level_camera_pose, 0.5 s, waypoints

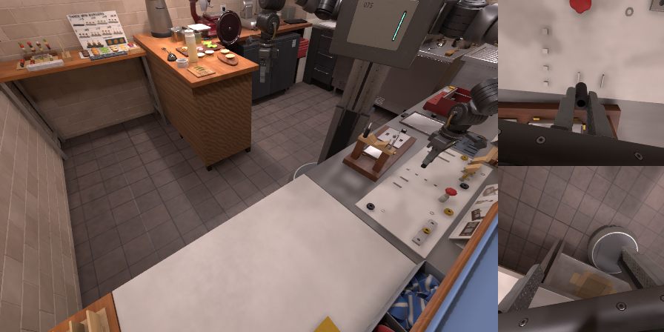R 78 394 1006, 0 100 0, 23 0 97, 110. L 721 570 602, 0 100 -1, -88 -1 -48, 16. Base. Camera 1580, 0 71 70, 100 0 0
R519599502500600500523500597110 L680642401500600499412499452016 B500500500

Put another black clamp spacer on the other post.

L647609417500600500412500452000
